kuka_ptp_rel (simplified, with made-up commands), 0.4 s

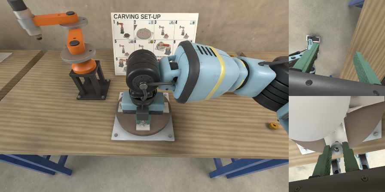R joints 116 14 -86 106 -94 94 -86, 421 4 91, 0 0 -100, -3 -100 0, 22. L joints 106 113 -57 133 -73 100 -68, 262 479 207, 1 1 -100, 100 -2 1, 68. Torso joints 355. Base. Head 0 50. Camera 209 0 472, 64 0 -77, 0 -100 0

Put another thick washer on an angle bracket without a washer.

R: PTP_REL {A1 -0.29, A2 -0.34, A3 -0.55, A4 0.08, A5 -0.44, A6 0.02, A7 -0.07}
R: GRIP(0.0)
